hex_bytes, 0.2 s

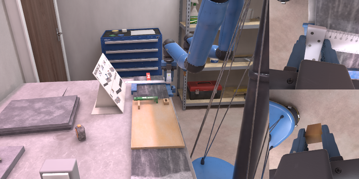R 343 575 1611, -10 99 0, 0 0 100, 29. L 194 557 1378, 0 100 0, -99 0 14, 31. Base. Camera 689, -2 41 91, 100 5 0

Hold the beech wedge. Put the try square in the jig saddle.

800800800800800800FDB6A77BE8FA7F580E6CBFFA800800800
